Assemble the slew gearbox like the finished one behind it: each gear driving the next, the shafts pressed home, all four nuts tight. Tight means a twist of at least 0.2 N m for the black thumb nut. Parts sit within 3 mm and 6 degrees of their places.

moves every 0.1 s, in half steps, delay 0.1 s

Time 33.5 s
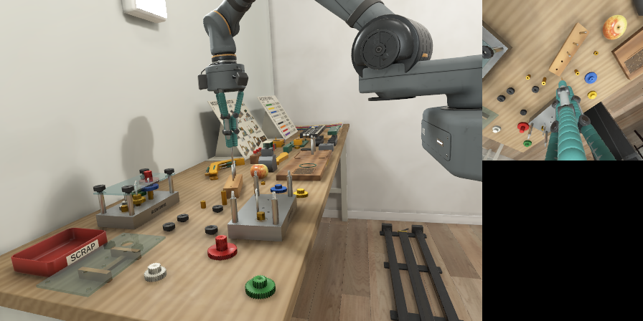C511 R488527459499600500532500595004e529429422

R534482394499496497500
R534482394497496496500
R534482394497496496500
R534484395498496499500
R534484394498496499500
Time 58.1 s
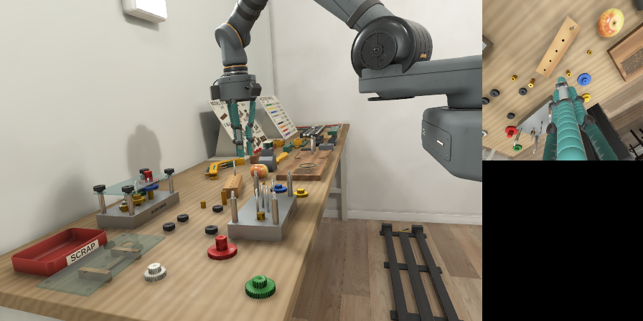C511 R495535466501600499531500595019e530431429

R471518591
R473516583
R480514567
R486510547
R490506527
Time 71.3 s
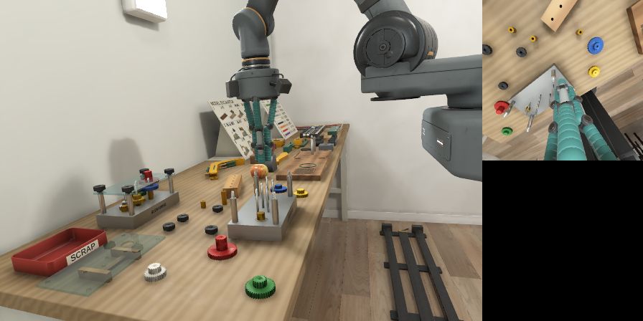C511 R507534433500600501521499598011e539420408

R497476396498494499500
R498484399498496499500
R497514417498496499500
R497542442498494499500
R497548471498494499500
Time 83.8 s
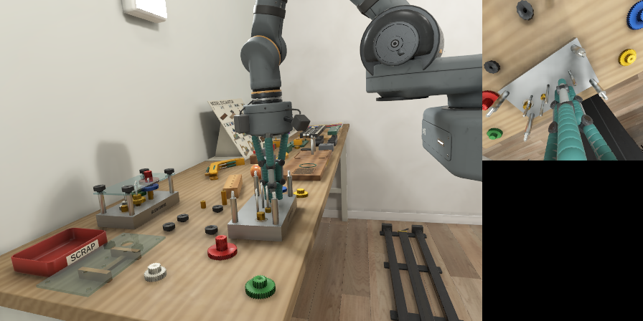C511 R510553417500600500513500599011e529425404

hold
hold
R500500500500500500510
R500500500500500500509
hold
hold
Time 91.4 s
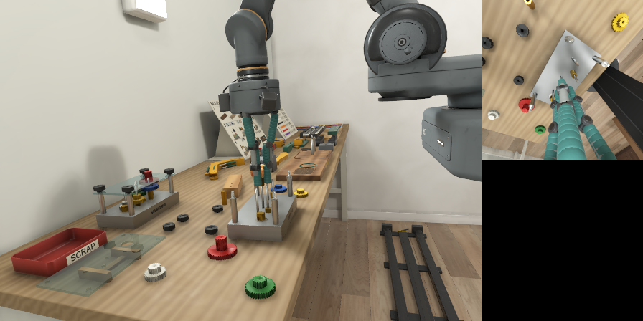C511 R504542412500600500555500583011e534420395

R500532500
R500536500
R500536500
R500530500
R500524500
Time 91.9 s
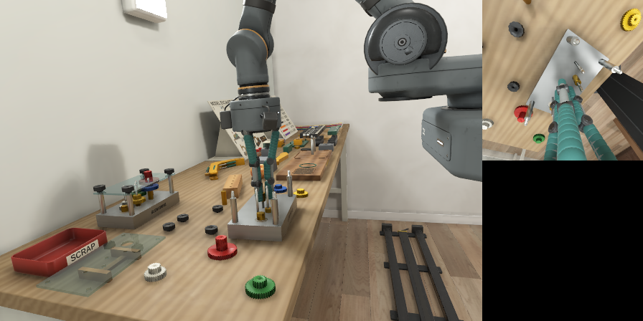C511 R504551412500600500555500583011e528425398

R500516500
R500510500
R500504500
hold
hold
R500502500500500500510
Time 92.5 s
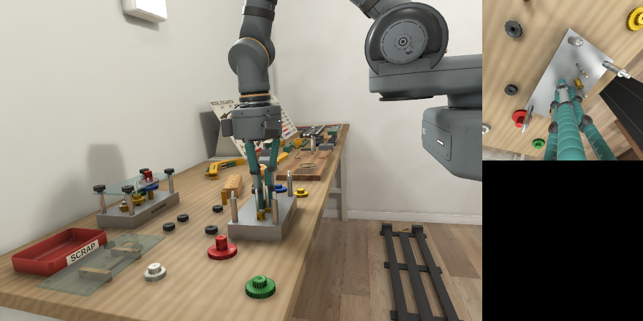C511 R504554412500600500555500583011e525427400

R500502500500500500509
hold
hold
R500488500
R500466500
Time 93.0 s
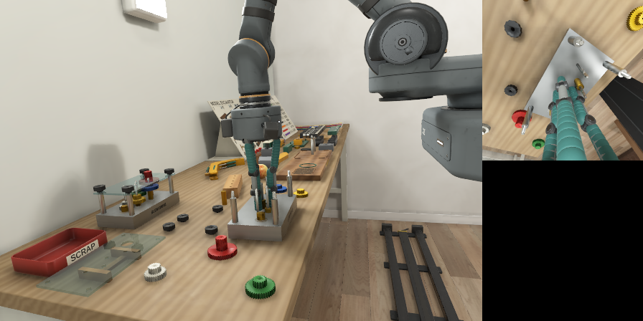C511 R504554412500600500555500583021e525427400

R500438500
R500412500e560462460
R490412515500500500508
R473434538
R455474562
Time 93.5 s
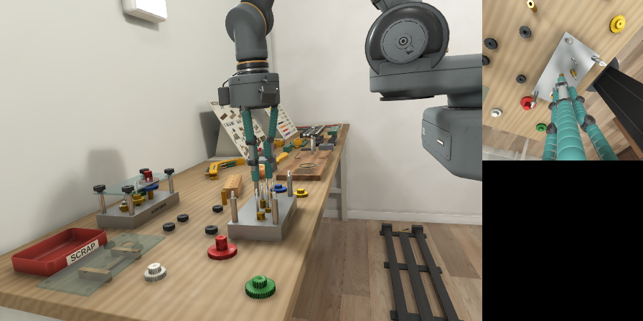C511 R503536413499600501555500583020e537419393

R444514579
R439536583
R439542583500500500500
R444544579
R450550571
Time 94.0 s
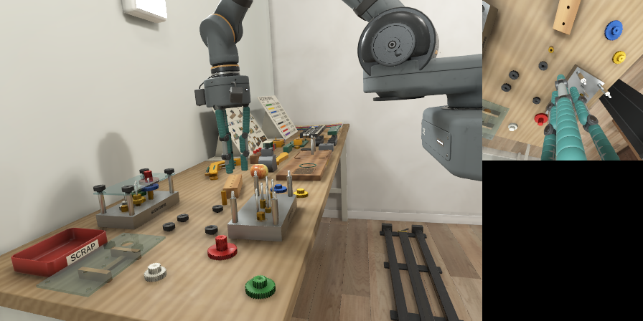C511 R489538433501600500555500583028e526427409

R464550551
R481542526
R493528510
R496512503
hold
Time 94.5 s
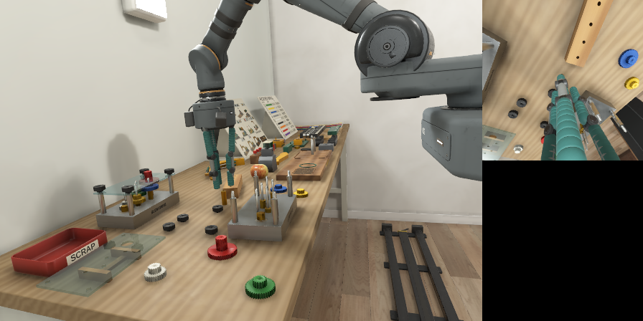C511 R480550445501600500555500583028e517438419

R500500500
hold
R502504501
R501512503
R501524503
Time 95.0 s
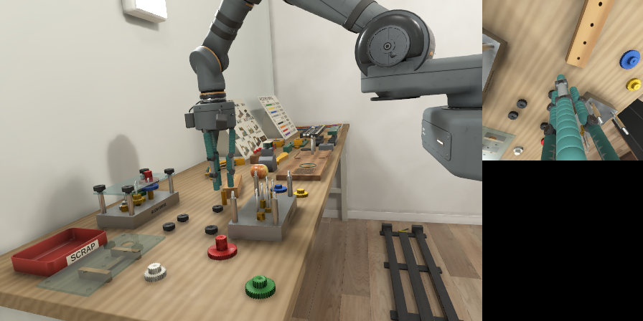C511 R480551445500600500555500583028e517439419

R501532503
R500530500
R500520500
R500512500
hold
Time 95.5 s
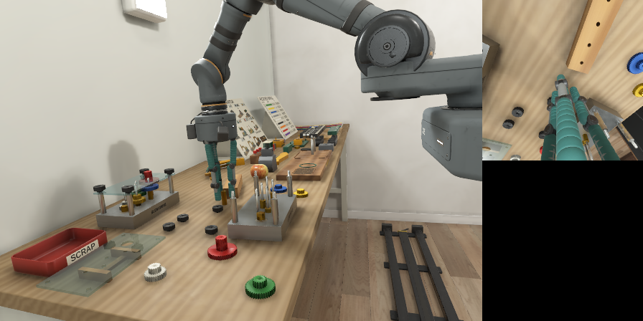C511 R481558445500600500555500583028e515442421

hold
R500500500500500500472
hold
hold
hold
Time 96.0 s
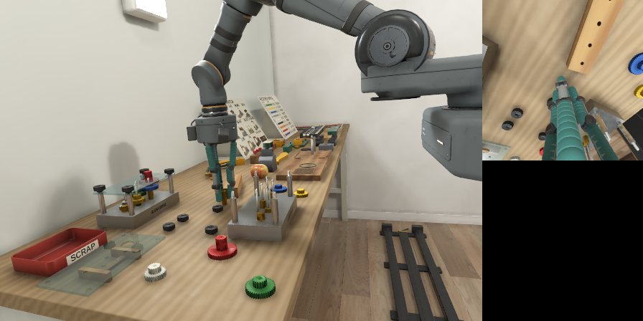C511 R481558445500600500555500583019e514443421

hold
hold
hold
hold
R500480500
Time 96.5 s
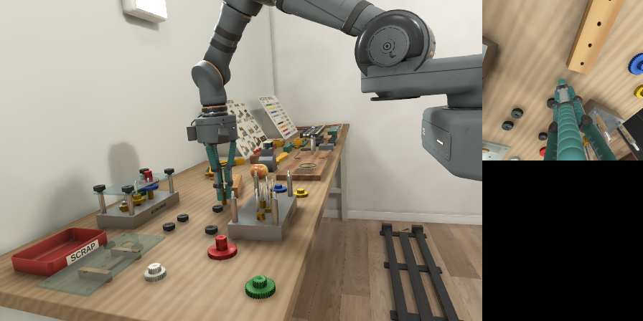C511 R481558445500600500555500583011e514443422

R501458498
R505434496
R511418492
R530420478
R549432463
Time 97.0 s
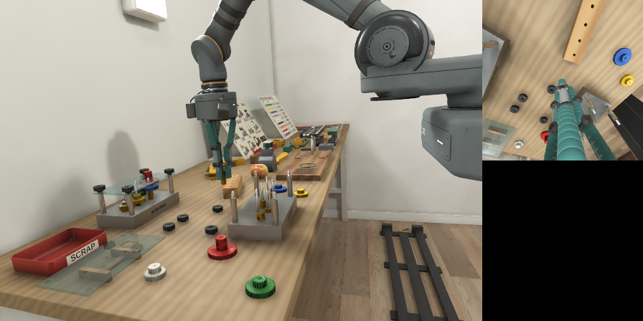C511 R482542444499600501555500583011e520435418

R562444452
R570454447
R573460444
R572468446
R558502456
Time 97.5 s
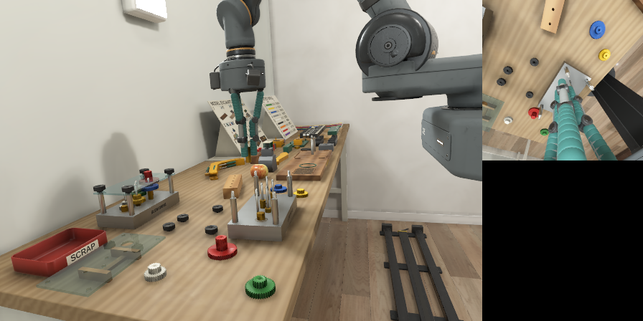C511 R500529430499600501555500583011e537420404

R538536471
R519544485
R506532497
R501514498
hold
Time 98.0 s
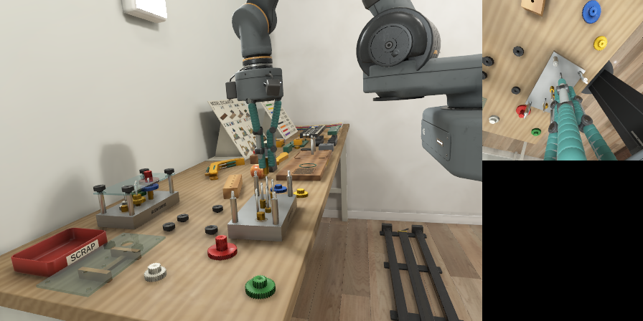C511 R508536425501600500555500583011e539419401

R500500500
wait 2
R500500500
R500502500
R500506500
R500508500
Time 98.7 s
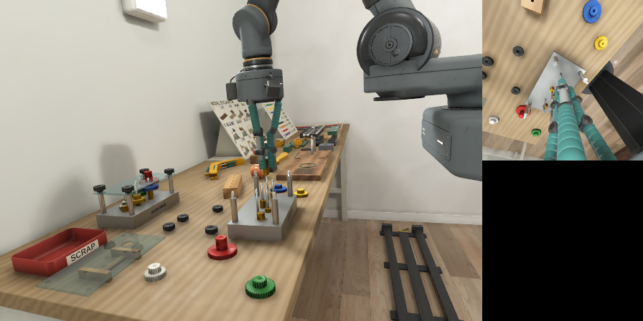C511 R508536425500600500555500583011e539419401

R500508500
R500508500
hold
hold
R500500500
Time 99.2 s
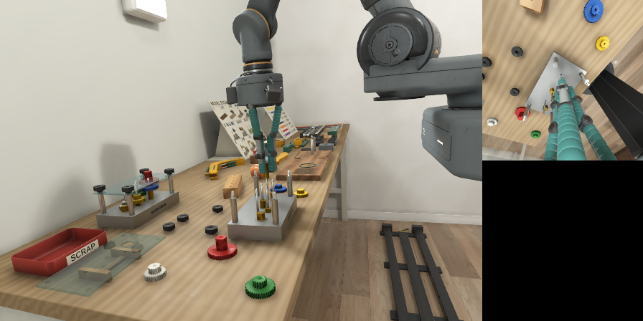C511 R508538425500600500555500583011e538420402

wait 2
R500504500
R500512500
R500522500
R500532500
R500536500
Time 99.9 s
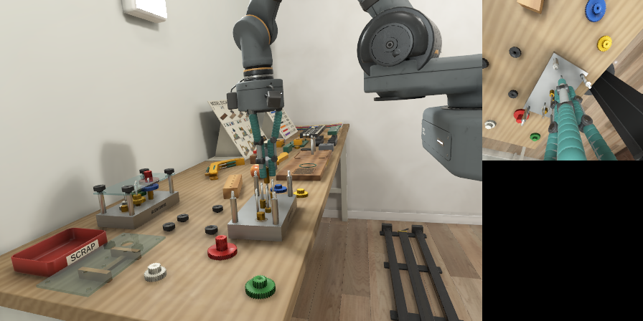C511 R508542425500600500555500583011e536421403

R500536500
R500530500
R500524500
R500516500
R500510500
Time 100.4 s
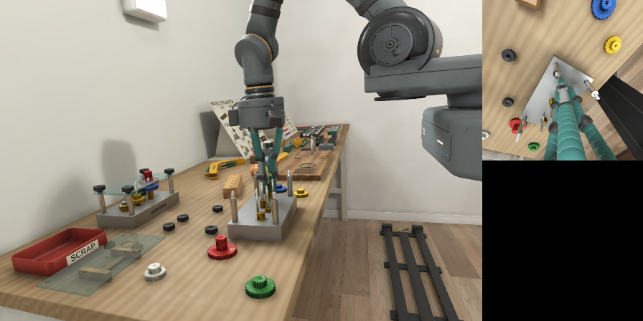C511 R508550425500600500555500583011e530425407

R500504500
hold
hold
R500500500
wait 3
R500500500500500500510
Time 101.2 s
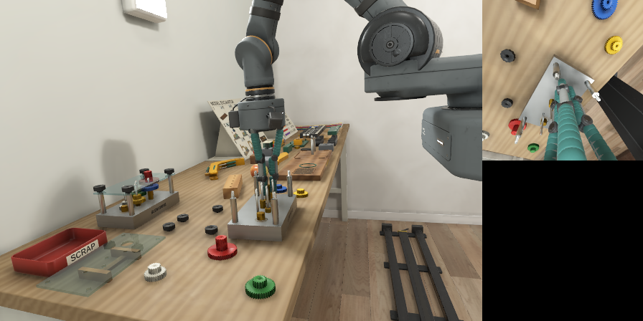C511 R508551425500600500555500583011e530425408

R500500500500500500509
hold
hold
R500492500
R500472500
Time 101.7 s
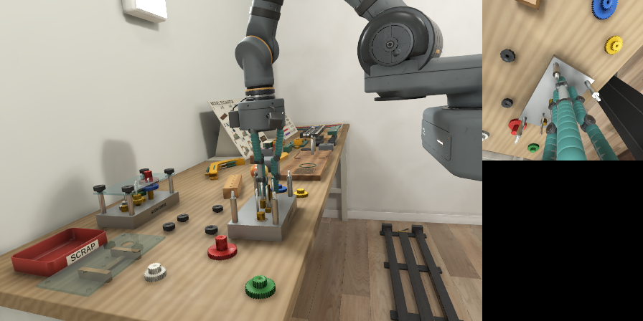C511 R508551425500600500555500583020e530425408

R500446500
R500416500
R491408491500500500509
R472426464
R451458439
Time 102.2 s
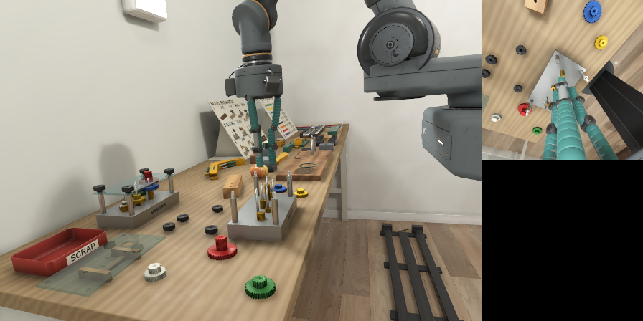C511 R506532423499600501555500583022e540418400

R438496426
R433520418
R431526417
R431526417
R432526416
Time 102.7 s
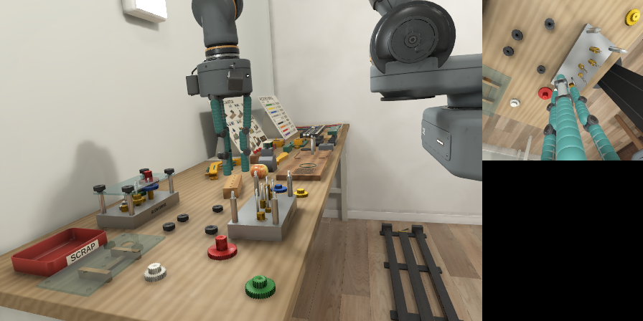C511 R489533402501600501555499583029e532420389

R430526415
R429526416
R431526417
R431526417
R433530418
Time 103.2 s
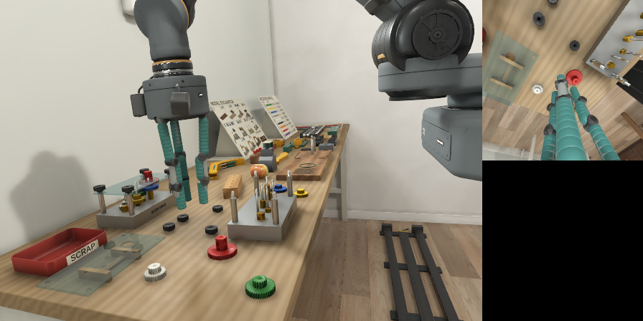C511 R470540379501600501555499583029e517429377

R438536426
R451540444
R471540469
R489530487
R496514498
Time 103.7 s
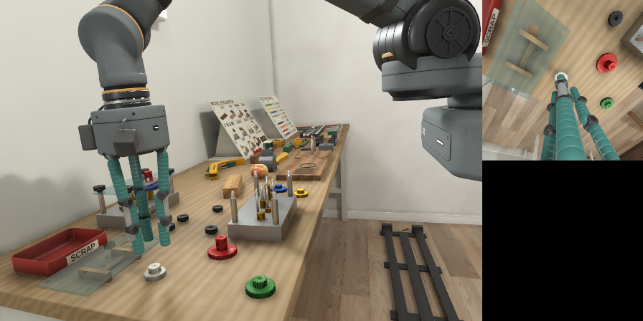C511 R458550364501600501555499583029e506442367

hold
hold
R501510503
R503522504
R501532503
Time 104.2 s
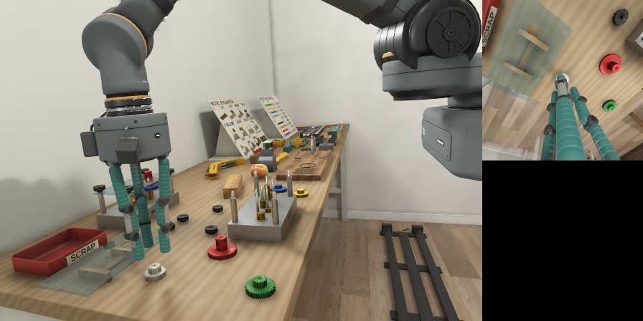C511 R458552364500600500555500583029e505443367

R502536501
R500530500
R500520500
hold
hold
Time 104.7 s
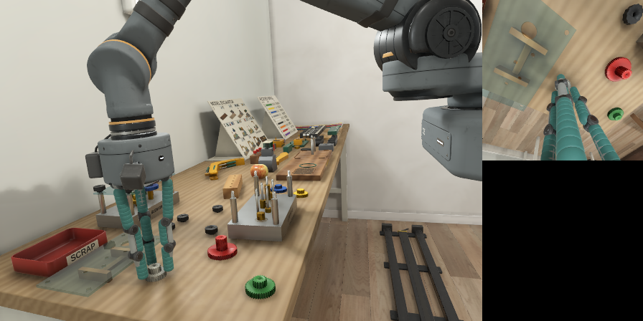C511 R458560364500600500555500583029e502447367

R500500500
R500500500500500500471
hold
hold
hold
hold
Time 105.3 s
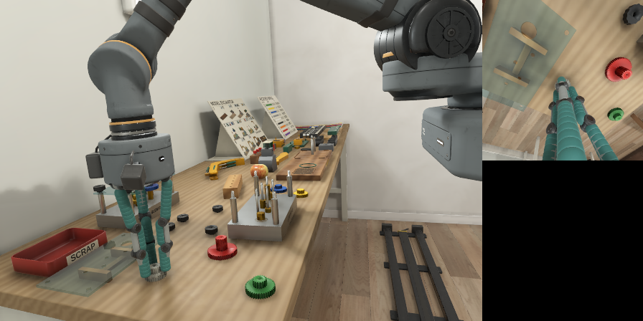C511 R458559364500600500555500583016e502447367

hold
hold
hold
R500480500
R504458502
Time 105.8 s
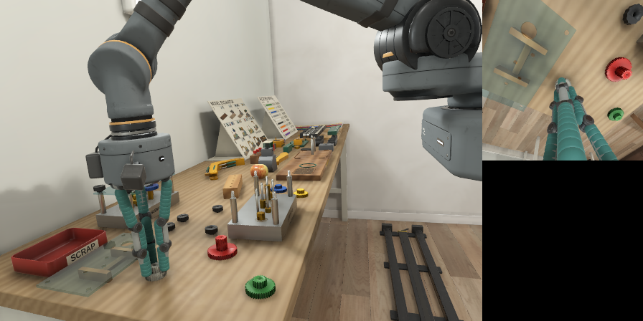C511 R458560364500600500555500583015e502447367

R519436515500504500500
R536426531500508500500
R556438548499508497500
R570456560499508497500
R575464563499508497500
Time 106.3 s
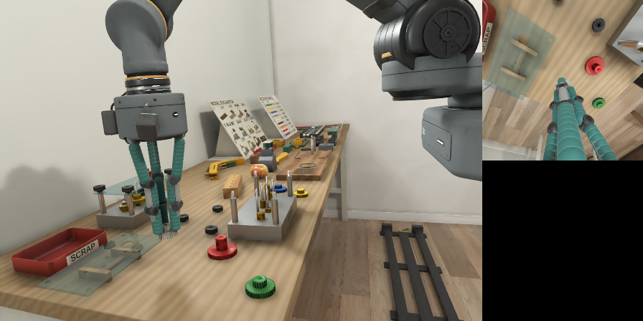C511 R465544371499600500559501581015e512434371

R575464563502508496500
R574464565502508496500
R577466564500508496500
R577466564499508497500e563470522
R573470562501508498500
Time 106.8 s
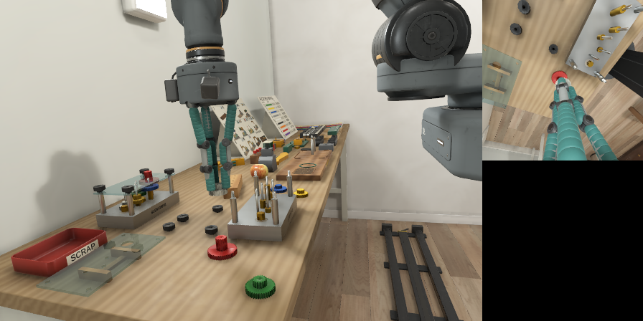C511 R486534388499600500565501576015e530421380

R565496553502508496500
R550526543502508496500
R527538526501508498500
R510532510501506498500
R502516501501504498500
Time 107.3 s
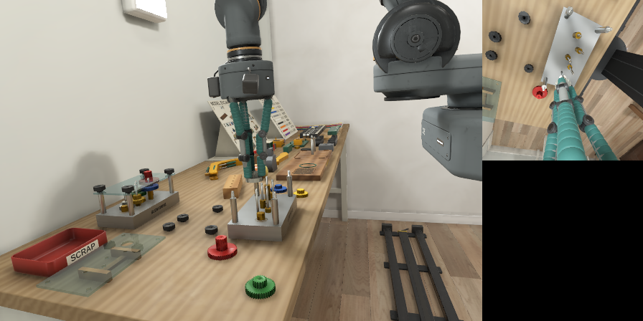C511 R501535401500600500570501571015e538418386

hold
R500500500
hold
hold
hold
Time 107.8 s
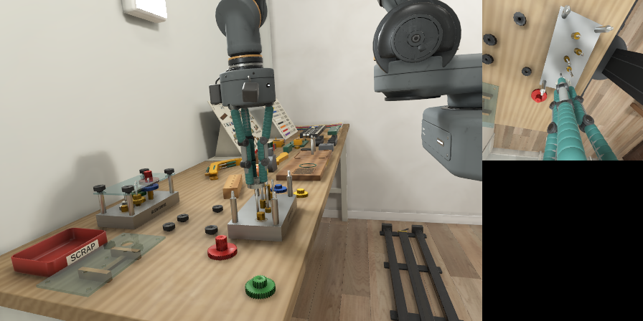C511 R501537401500600500572500570015e536419386

R500502500
R500506500
R500510500
R500510500
R500508500
hold
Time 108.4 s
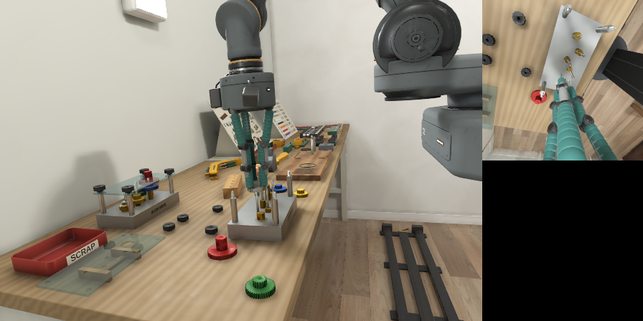C511 R501539401500600500572500570015e535420387

hold
hold
R500506500
R500512500
R500522500
R500532500
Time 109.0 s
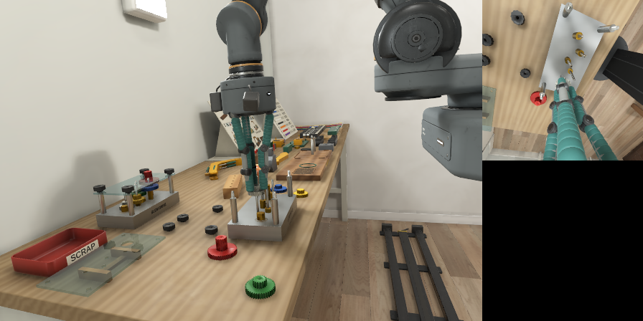C511 R501541401500600500572500570015e533420387

R500536500
R500536500
R500530500
R500524500
R500518500
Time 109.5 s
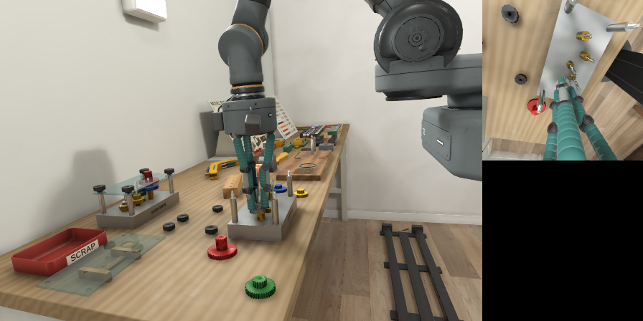C511 R501551401500600500572500570015e526425390

R500510500
R500504500
hold
hold
R500500500
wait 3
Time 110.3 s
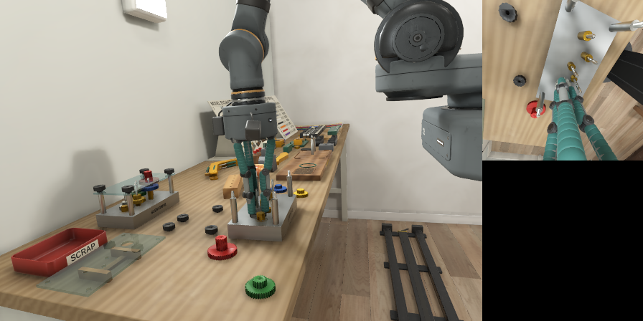C511 R501552401500600500572500570015e525426391

R500500500500500500510
R500500500500500500508
hold
hold
R500494500
R500476500
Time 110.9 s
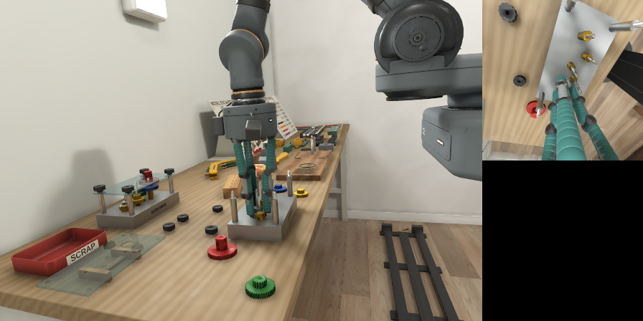C511 R501552401500600500572500570024e525426391

R500450500
R500422500
R506412510500500500505
R522426535
R536454560
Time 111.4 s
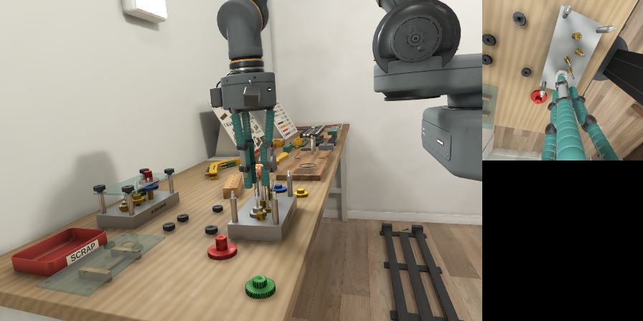C511 R501536402499600501572500570026e537418386

R547488577
R553510587
R555518588
R555518588
R555518588
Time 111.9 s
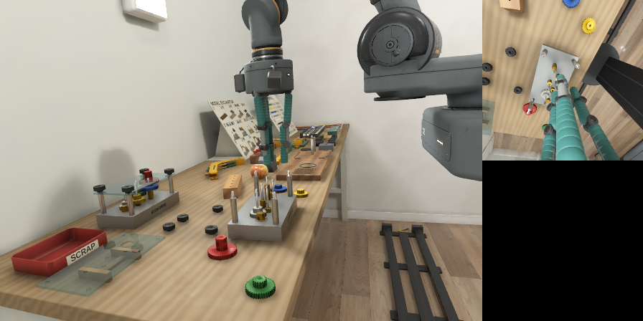C511 R514533423500600500571500570029e545416397

R553520587
R554522586
R548532576
R532554554
R518564530
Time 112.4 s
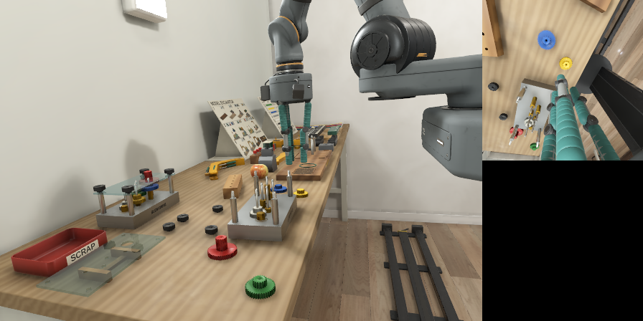C511 R528539446500600500571500570029e548419417

R508552511
R502530501
R498512499
hold
R500500500
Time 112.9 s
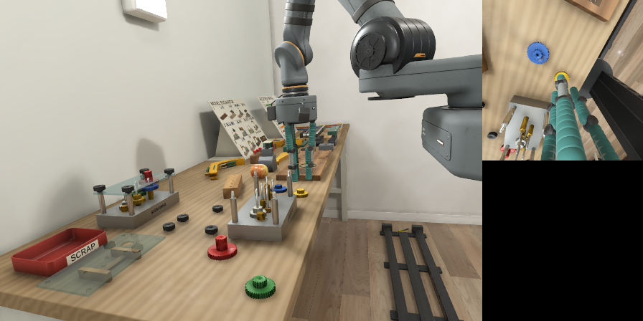C511 R530551450500600500571500570029e544424428

hold
hold
R500510500
R498522499
R498532499
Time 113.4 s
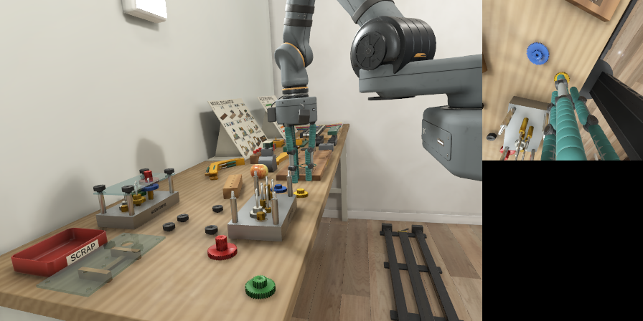C511 R530553450500600500572500570029e543426430

R500536500
R500528500
R500518500
R500508500
hold
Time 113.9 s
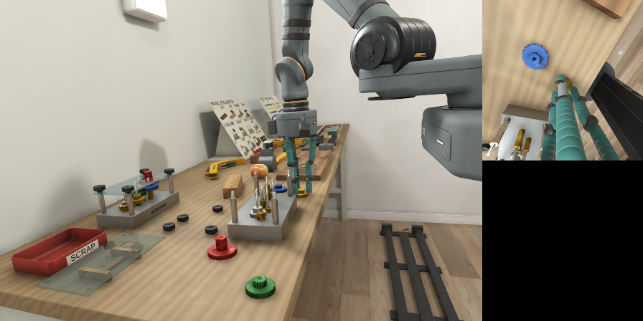C511 R530560450500600500572500570029e540430434

hold
R500500500500500500471
hold
hold
hold
hold
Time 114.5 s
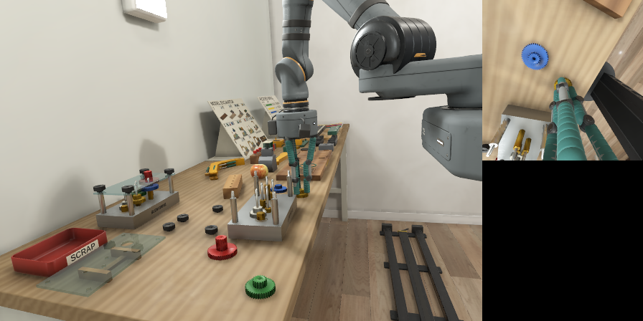C511 R530560450500600500572500570016e540430434

hold
hold
hold
R500478500
R500454500500498500500
